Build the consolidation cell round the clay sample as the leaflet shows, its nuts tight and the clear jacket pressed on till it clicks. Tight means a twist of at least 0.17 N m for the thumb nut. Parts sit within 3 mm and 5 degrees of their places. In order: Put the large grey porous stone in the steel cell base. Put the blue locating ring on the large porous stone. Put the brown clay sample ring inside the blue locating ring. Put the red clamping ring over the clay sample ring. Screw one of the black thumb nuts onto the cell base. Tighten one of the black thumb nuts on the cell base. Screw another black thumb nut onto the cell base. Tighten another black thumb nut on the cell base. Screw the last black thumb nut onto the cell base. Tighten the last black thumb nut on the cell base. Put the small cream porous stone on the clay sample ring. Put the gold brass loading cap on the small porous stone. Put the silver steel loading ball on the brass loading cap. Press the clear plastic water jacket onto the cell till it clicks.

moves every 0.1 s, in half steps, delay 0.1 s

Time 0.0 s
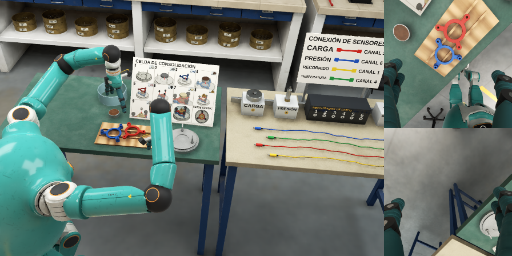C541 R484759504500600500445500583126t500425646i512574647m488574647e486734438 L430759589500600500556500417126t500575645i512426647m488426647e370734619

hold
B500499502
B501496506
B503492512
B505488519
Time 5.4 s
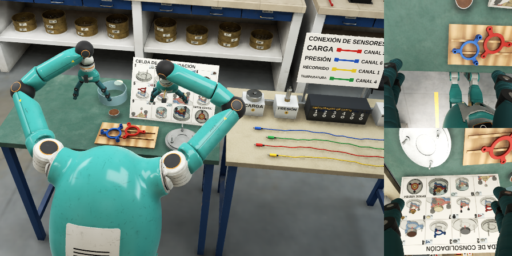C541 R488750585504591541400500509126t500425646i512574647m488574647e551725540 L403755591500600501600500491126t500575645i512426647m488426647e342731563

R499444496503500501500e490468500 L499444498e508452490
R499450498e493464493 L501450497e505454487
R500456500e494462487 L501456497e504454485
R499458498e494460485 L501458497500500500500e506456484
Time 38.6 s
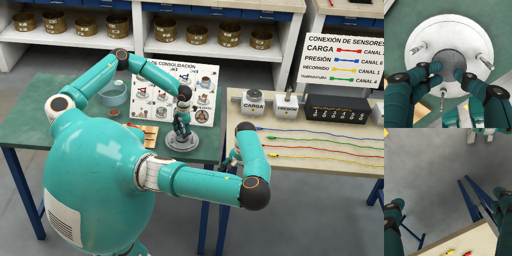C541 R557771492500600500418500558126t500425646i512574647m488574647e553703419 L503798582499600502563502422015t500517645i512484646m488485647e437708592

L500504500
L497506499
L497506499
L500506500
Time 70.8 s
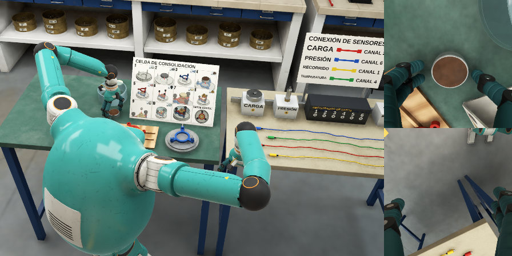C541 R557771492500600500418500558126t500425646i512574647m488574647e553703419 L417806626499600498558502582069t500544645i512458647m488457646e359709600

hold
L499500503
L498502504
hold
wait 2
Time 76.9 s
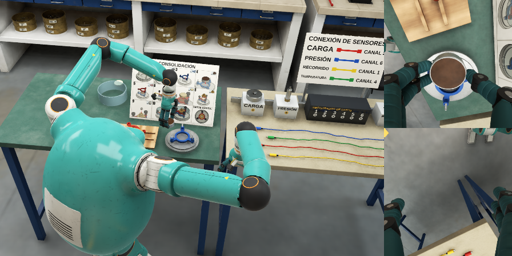C541 R557771492500600500418500558126t500425646i512574647m488574647e553703419 L489784587500600498540502592046t500533645i512469646m488470646e418701600

L566500476502496499500
L548506481
L528514491
L517518496
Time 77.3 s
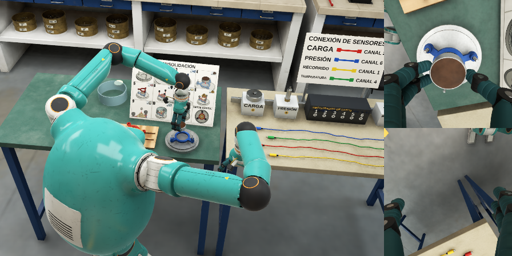C541 R557771492500600500418500558126t500425646i512574647m488574647e553703419 L501785583500600498538502592046t500533645i512469646m488470646e430704595

L512520496
L508522497
L502524499
L500520500
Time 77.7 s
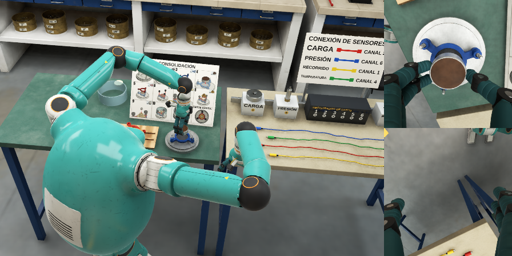C541 R557771492500600500418500558126t500425646i512574647m488574647e553703419 L504790582500600498538502592046t500533645i512469646m488470646e434707594

L500518500
L500514500e505502497
L500510500
L500504500
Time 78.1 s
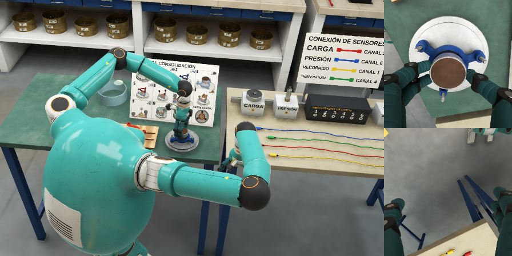C541 R557771493500600500418500558126t500425646i512574647m488574647e553703419 L504794582500600498538502592046t500533645i512469646m488470646e434709594

L497506499
hold
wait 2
L502500499
L503502501499500503500
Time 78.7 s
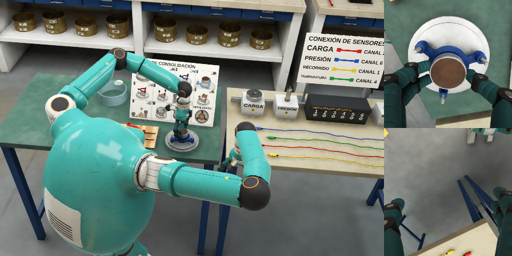C541 R557771492500600500418500558126t500425646i512574647m488574647e553703419 L503795582500600498538502592046t500533645i512469646m488470646e434709594

L503504501
L502504499501500502500
hold
hold
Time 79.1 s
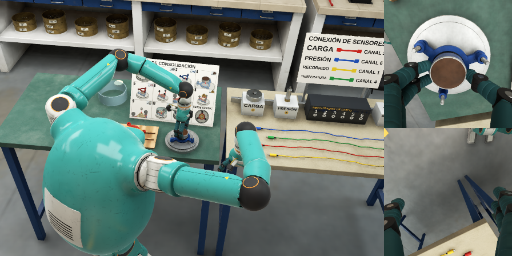C541 R557771492500600500418500558126t500425646i512574647m488574647e553703419 L504796582499600498538502592046t500533645i512469646m488470646e436710593

hold
L500502500
L500504500
L500506500
L500506500
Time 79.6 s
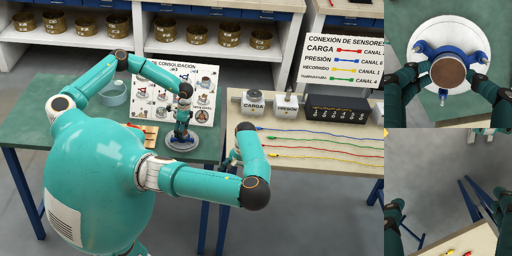C541 R557771492500600500419500558126t500425646i512574647m488574647e553703419 L504796582499600499538502592046t500533645i512469646m488470646e436710593

L499506498
L499504498
L500504500
L500506500
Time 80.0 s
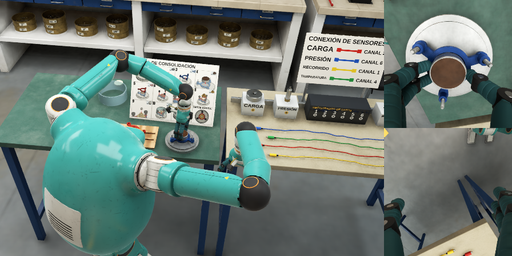C541 R557771492500600500418500558126t500425646i512574647m488574647e553703419 L504797582499600499538502592046t500533645i512469646m488470646e436711593

L498506501
L498506501
L500500500
Lm500508499
hold
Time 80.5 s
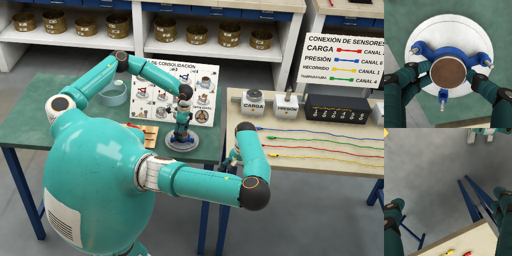C541 R556771492500600500418500558126t500425646i512574647m488574647e553703419 L504798582499600498538502592046t500533646i512469646m488470646e436711593

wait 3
L498500501t500494499i500505499m500504499
L498498501t500499500i500501500m500501500
Lt500501500i500499500m500499500
Lt500503500i500497500m500497500
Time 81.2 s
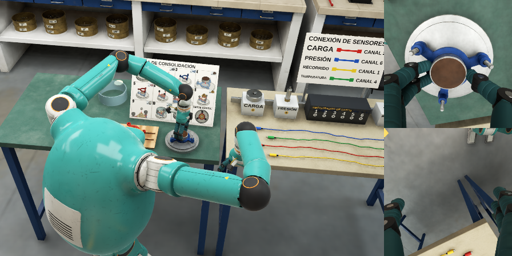C541 R557771492500600500418500558126t500425646i512574647m488574647e553703419 L503798582499600498538502592047t500534646i512469646m488470646e436711593

Lt500504500i500496500m500496500
Lt500507500i500493500m500491500
Li500492500
Li500494500
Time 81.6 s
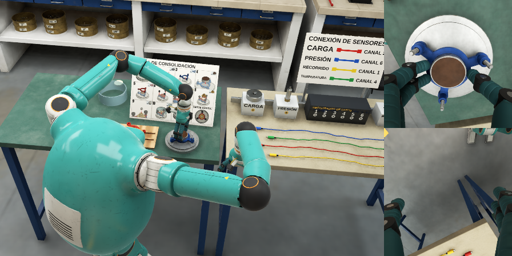C541 R557771492500600500419500558126t500425646i512574647m488574647e553703419 L503798582499600499538502592056t500538646i512465646m488466647e436711593

Lm500497500
L500496500t500505500i500494500m500494500
L502482499t500513500i500486500m500486500
L502468499t500514500i500486500m500485500
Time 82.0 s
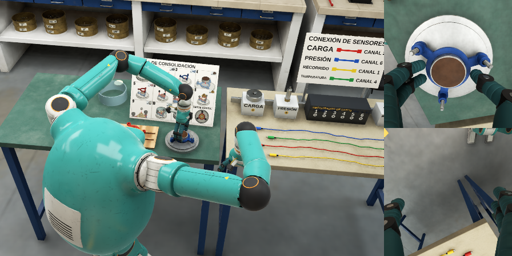C541 R557771492500600500418500558126t500425646i512574647m488574647e553703419 L503798582499600499538502592066t500543646i512459646m488459647e436711593

L502464499i500489500
L500466500
L498468501
L489472502500498500500
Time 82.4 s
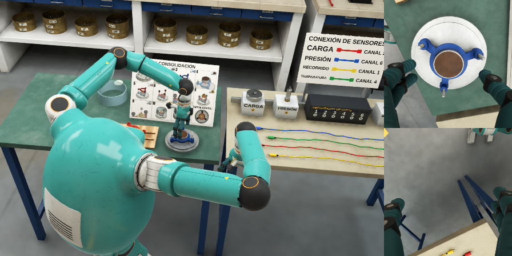C541 R557771492500600500418500558126t500425646i512574647m488574647e553703419 L504791582499600499538502592094t500556646i512445647m488445647e435707593

L463484503500490500500
L440496508500486500500
L429502510500484500500
L430502512500484500500
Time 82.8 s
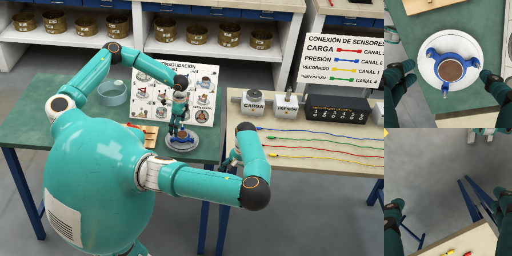C541 R557771492500600500418500558126t500425646i512574647m488574647e553703419 L497787583499600499533501595095t500556646i512445647m488445647e428703596

L430500512498484501500
L429500513498484501500
L431502513500484500500
L433502512500484500500
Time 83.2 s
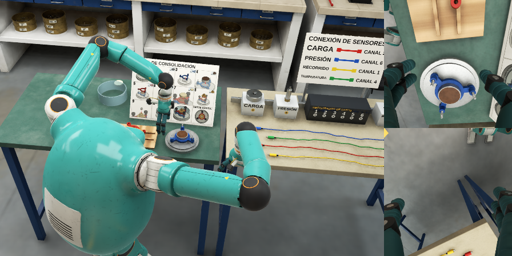C541 R557771492500600500418500558126t500425646i512574647m488574647e553703419 L481787585499600498521502598095t500556646i512445647m488445647e414699600

L432504511498484501500
L432504511498484501500e437486504
L432502511500484500500
L434500509500484500500
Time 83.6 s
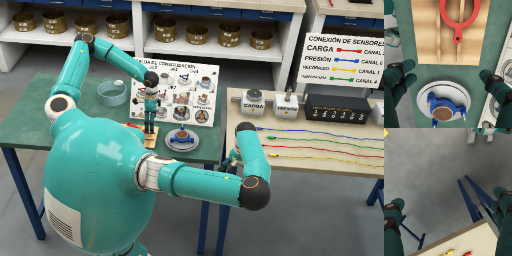C541 R557771492500600500418500558126t500425646i512574647m488574647e553703419 L466788588500600498508502600095t500556646i512445647m488445647e400697602

L433500512500486500500
L440504512500488500500
L457516505
L472526502
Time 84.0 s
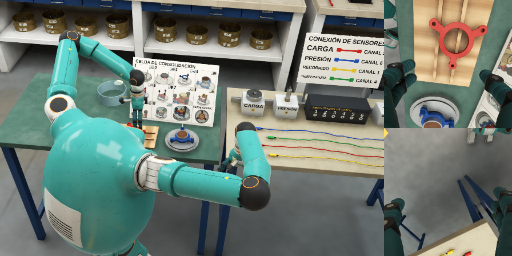C541 R556771492500600500418500558126t500425646i512574647m488574647e553703419 L452788590501600498498502600095t500556646i512445647m488445647e385696602

L480530502
L480528502
L481522501
L486516500
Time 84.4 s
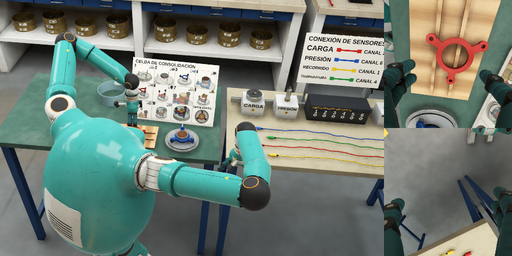C541 R557771492500600500419500558126t500425646i512574647m488574647e553703419 L446794591500600498497502600095t500556646i512445647m488445647e382699603

L492512498
L494508499
L494506499
hold
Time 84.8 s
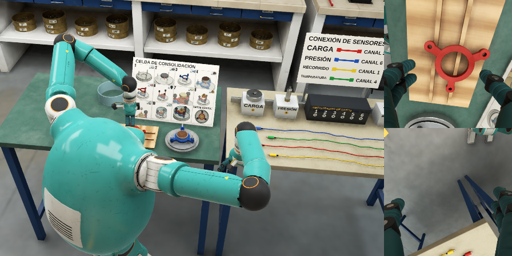C541 R557771492500600500418500558126t500425646i512574647m488574647e553703419 L444797591500600498497502600095t500556646i512445647m488445647e380700603

hold
hold
L501510502500496500500t500502500i500498500m500499500
L503518501500492500500
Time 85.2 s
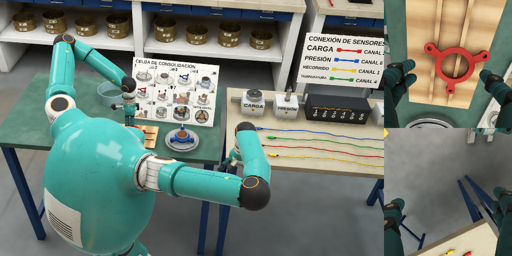C541 R557771492500600500418500558126t500425646i512574647m488574647e553703419 L444797590501600498497502600095t500556646i512445647m488445647e380700603

L502514499i500499500
Lm500499500
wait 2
L501502502
L501508502
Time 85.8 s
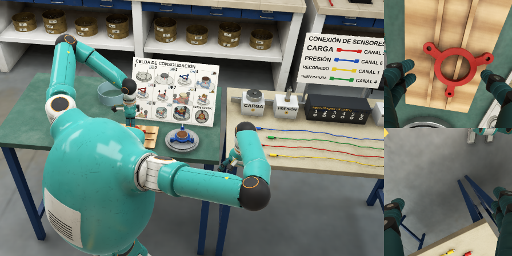C541 R556771492500600500418500558126t500425646i512574647m488574647e553703419 L444800590500600498494502600097t500558646i512443647m488444647e381702604

L500510500e510498500
L500510500
L500510500
L498512501
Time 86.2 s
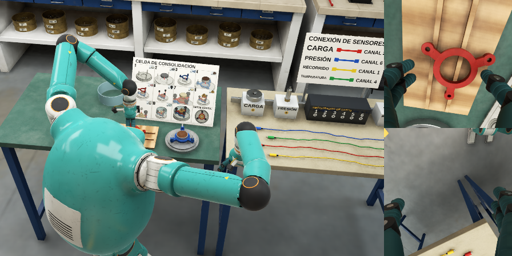C541 R557771492500600500419500558126t500425646i512574647m488574647e553703419 L444801591501600498494502600097t500558646i512443647m488444647e383702604

L500514500
L500512500
L500510500
L500506500
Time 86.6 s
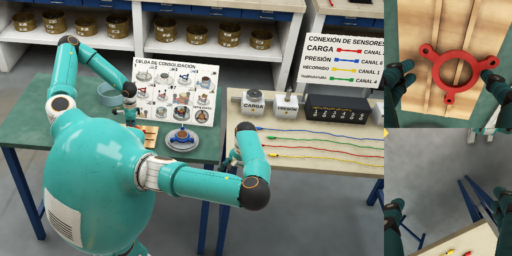C541 R557771492500600500418500558126t500425646i512574647m488574647e553703419 L444804591500600498494502600097t500558646i512443647m488444647e384703605

hold
hold
Lt500495500i500505500m500505500
hold
hold
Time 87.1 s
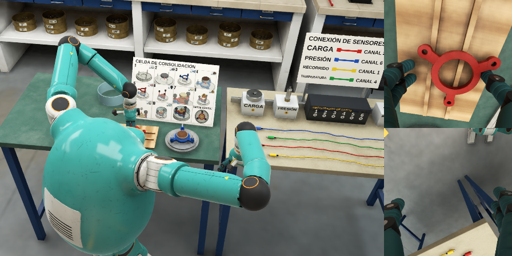C541 R557771492500600500418500558126t500425646i512574647m488574647e553703419 L444805591501600498494502600094t500556646i512445647m488445647e384704605

Lt500497500i500505500m500505500
Li500505500m500505500
Li500505500m500505500
Lt500497500i500505500m500505500
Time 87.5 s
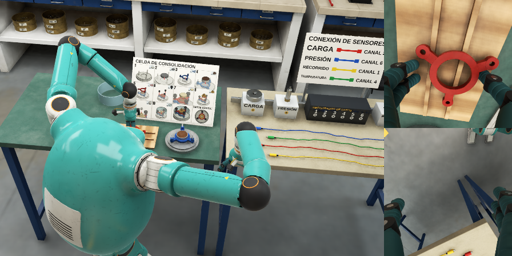C541 R557771492500600500418500558126t500425646i512574647m488574647e553703419 L444805591501600498494502600085t500553646i512451647m488451647e384704605

Lt500496500i500505500m500505500
Lt500496500i500505500m500505500
Lt500496500i500505500m500505500
Lt500496500i500505500m500505500
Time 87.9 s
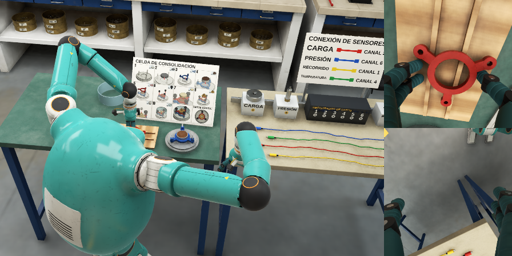C541 R556771492500600500418500558126t500425646i512574647m488574647e553703419 L444805591501600498494502600076t500550646i512456647m488456647e384704605

Lt500496500i500505500m500505500
Lt500496500i500505500m500505500
Lt500496500i500505500m500505500
Lt500501500i500505500m500501500
Lt500498500i500502500m500502500
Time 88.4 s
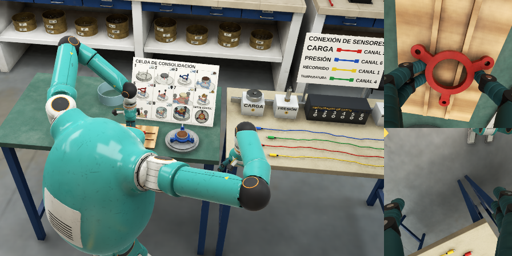C541 R557771492500600500418500558126t500425646i512574647m488574647e553703419 L444805591501600498494502600068t500546646i512462647m488461647e384704605

Lt500493499i500504499m500505499
Lt500488499i500506499m500508499
Lt500488499i500508499m500509499
Lt500488499i500510499m500510499
Lt500488499
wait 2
L500492500
L500486500
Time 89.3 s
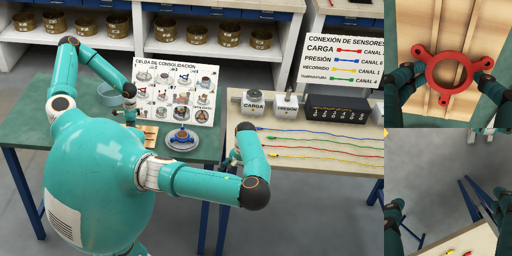C541 R557771492500600500418500558126t500425646i512574647m488574647e553703419 L444805591500600498494502600065t500544645i512463647m488462646e384704605

L500484500
L500484500
L500484500
L502482499
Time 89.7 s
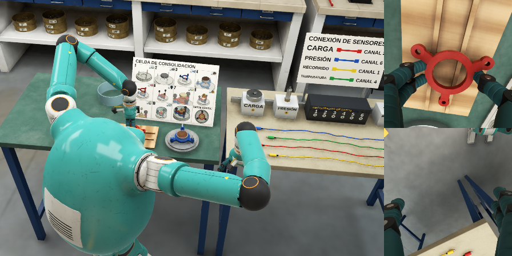C541 R557771492500600500418500558126t500425646i512574647m488574647e553703419 L444801591501600498494502600065t500544645i512463647m488462646e382702604

L513476498
L524468500
L530462498
L529460497
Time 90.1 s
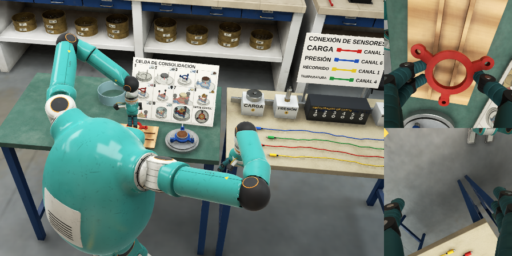C541 R556771492500600500419500558126t500425646i512574647m488574647e553703419 L447795591501600498493502600065t500544645i512463647m488462646e383700603

L529462497
L530466498
L543478495500506500500
L555490491501514502500e558494499
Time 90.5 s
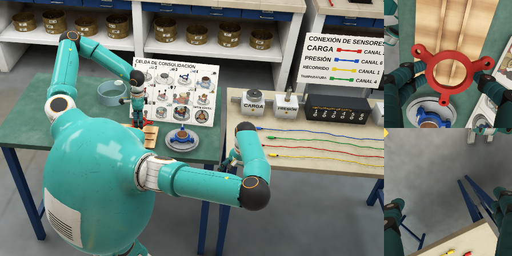C541 R556771492500600500418500558126t500425646i512574647m488574647e553703419 L454788590501600498494502600065t500544645i512463647m488462646e387696602

L561496490500516500500
L561496490500516500500
L556496490500518500500
L556498490500518500500
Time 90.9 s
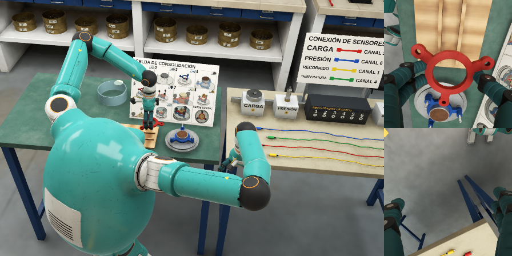C541 R557771492500600500418500558126t500425646i512574647m488574647e553703419 L467787588499600498506502600065t500544645i512463647m488462646e400696602

L556496490500516500500
L559496491500518500500
L559498491502518499500
L558500489501516497500
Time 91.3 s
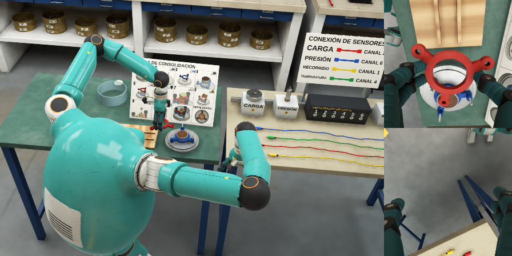C541 R557771492500600500418500558126t500425646i512574647m488574647e553703419 L480786586499600498520502598065t500544645i512463647m488462646e411698601

L558498489499516498500
L559496491500518500500e554508480
L559496491502518499500
L555498489502516499500
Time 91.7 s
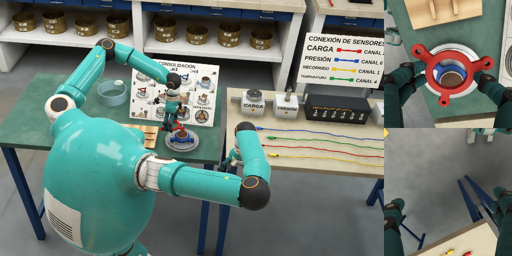C541 R556771493500600500418500558126t500425646i512574647m488574647e553703419 L493785583499600498532502595065t500544645i512463647m488462646e423701598

L539510493
L525514497
L514514500
L509510499
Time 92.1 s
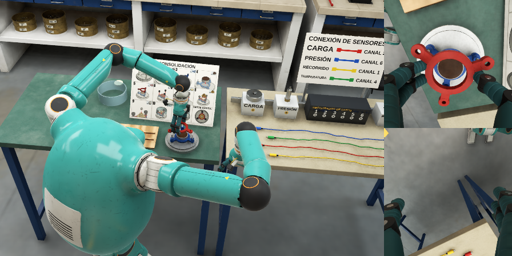C541 R557771492500600500419500558126t500425646i512574647m488574647e553703419 L501787582499600499537502593065t500544645i512463647m488462646e431704594

L506508498
L506506498
L504504499
L503502501
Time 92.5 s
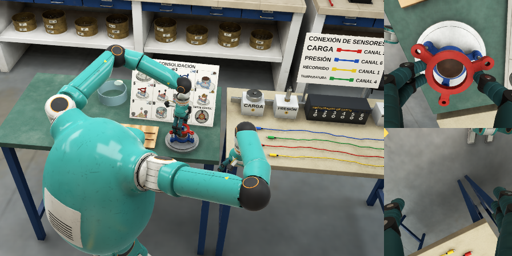C541 R557771492500600500418500558126t500425646i512574647m488574647e553703419 L502789582499600499537501593065t500544645i512463647m488462646e433706594

hold
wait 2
L500502500500502500500
L502506499
L502510499
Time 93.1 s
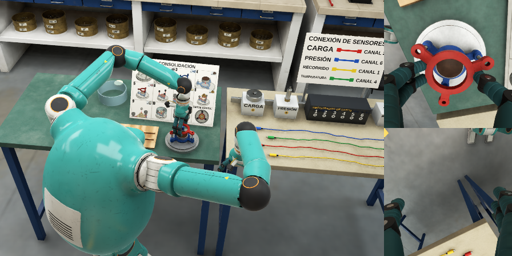C541 R557771492500600500418500558126t500425646i512574647m488574647e553703419 L502790582499600499538501593065t500544645i512463647m488462646e433706594

L503508501497502499500
L501504502
L500500500500500500500
hold
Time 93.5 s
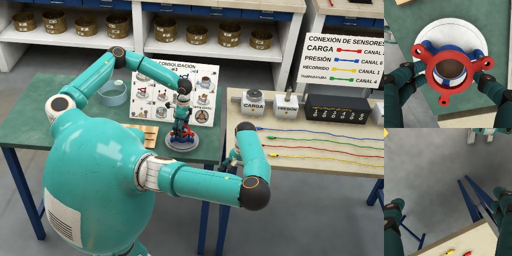C541 R557771492500600500418500558126t500425646i512574647m488574647e553703419 L503791582499600497539503592065t500544645i512463647m488462646e434707594

hold
hold
L500504500
L500506500
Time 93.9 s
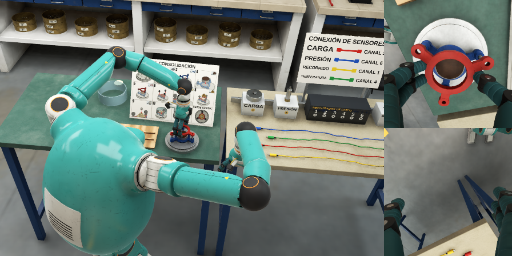C541 R557771492500600500418500558126t500425646i512574647m488574647e553703419 L503791581499600498539502592065t500544645i512463647m488462646e434707594

L500508500
L500508500
L500508500
L500506500
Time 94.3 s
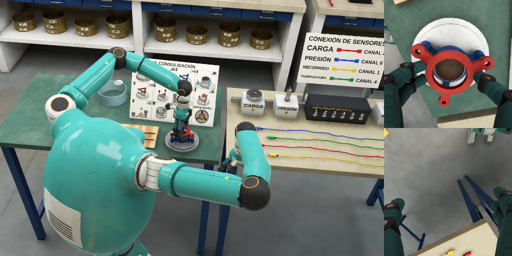C541 R557771492500600500418500558126t500425646i512574647m488574647e553703419 L503793582499600498539502592065t500544645i512463647m488462646e434708594

L500506500
L500508500
L500508500
L500506500
